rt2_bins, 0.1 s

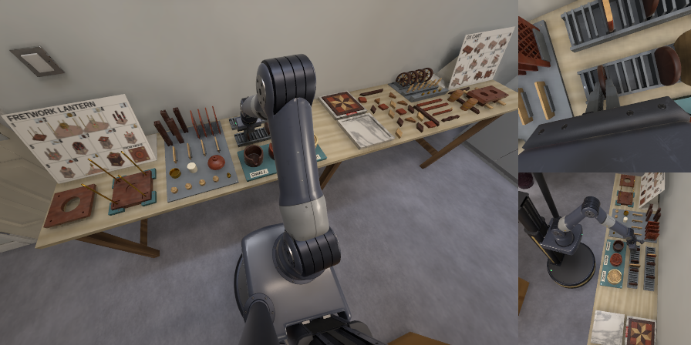R 650 69 870, 41 5 -91, 12 -99 0, 8. Base. Head -12 57. Camera 10 140 1486, 53 -11 -84, -20 -98 0

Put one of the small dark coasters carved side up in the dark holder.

0 127 129 138 128 128 128 255 128 128 128 128 128
